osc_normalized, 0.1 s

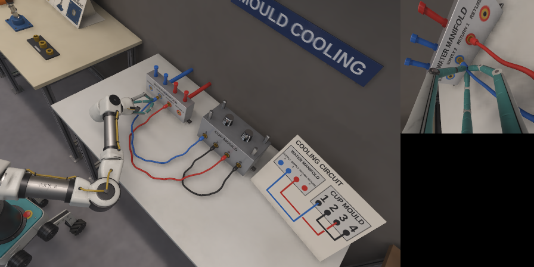R 768 -336 47, 88 -21 -44, -43 10 -90, 8, tips 0 -10 200, 8 5 201, -10 6 201. Base. Camera 62 -832 1030, 57 16 -81, 49 -85 18

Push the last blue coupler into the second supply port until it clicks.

[0.017, -0.007, 0.013, 0.000, 0.000, 0.000, 1.00, 0.000, 0.024, -0.009, -0.012, -0.008, -0.012, 0.011, -0.008, -0.012, 0.000, 0.000, 0.000]
